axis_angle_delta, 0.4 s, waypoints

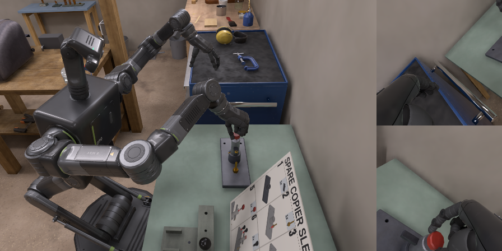R 601 102 971, 1 0 -100, 97 23 1, 5, tips 3 33 124, 29 60 125, 6 45 69, -10 42 61, -22 41 55. L 393 430 1058, 0 0 -100, -100 0 0, 96, tips 15 12 123, 21 -106 124, 4 -106 125, -13 -107 122, -28 -104 102. Base. Camera 681 -625 1617, -26 72 -64, 95 30 -6

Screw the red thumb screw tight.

right position: 0.0 0.1 0.1; rotation: 0.25 0.75 0.62 0.8; gripper: 0.0; thumb: 1.6 1.0 -0.5; index: -1.0 -1.0 -0.5; middle: 0.0 0.0 0.0; ring: 0.0 0.0 0.1; little: 0.0 0.0 0.0
left position: 0.0 -0.1 0.0; rotation: 0.74 -0.67 -0.03 0.1
base: 0.0 -0.1 -0.1
